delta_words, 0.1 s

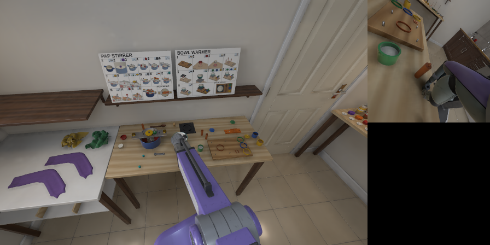R 69 877 529, 0 100 0, 91 0 -41, 0, tips 15 36 122, 16 63 122, 6 36 86, -8 31 78, -18 32 70. Base. Camera 892, 0 69 73, 100 0 0

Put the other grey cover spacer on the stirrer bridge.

R up 2 tipaway 0 open 1t501507497i501493499m500498496r500499496l501499497
